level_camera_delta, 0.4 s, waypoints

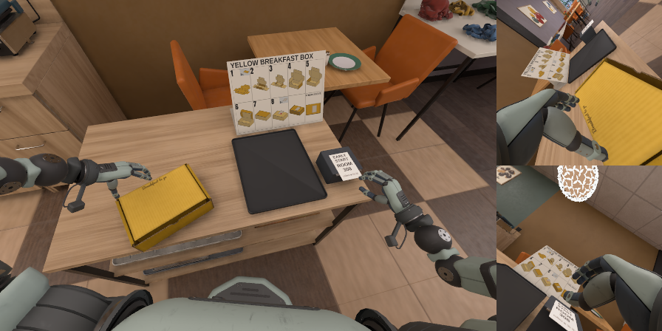R 347 536 307, -51 54 67, -13 -82 56, 24, tips 13 21 104, 18 57 106, 3 57 105, -10 58 102. L -345 536 299, 3 100 3, -77 4 -64, 81, tips 13 10 103, 18 -89 104, 3 -90 106, -11 -90 102. Base. Head 4 55. Camera 1429, 0 82 57, 100 0 0

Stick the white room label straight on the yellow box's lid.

R519534509500500500501t500500500i500500500m500500500 L500500500500500500489t500487502i500507501m500508500r500508500 B500500500 E495500
